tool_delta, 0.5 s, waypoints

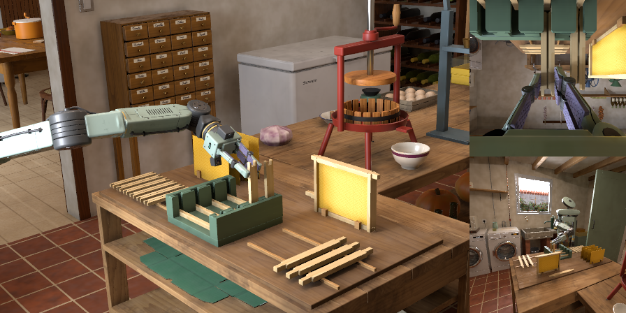R 9 586 1666, 57 42 -71, 78 0 63, 23. Base. Camera 1583, -2 31 95, 100 5 0

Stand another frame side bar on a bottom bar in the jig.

R510500505500500500477 B500500500
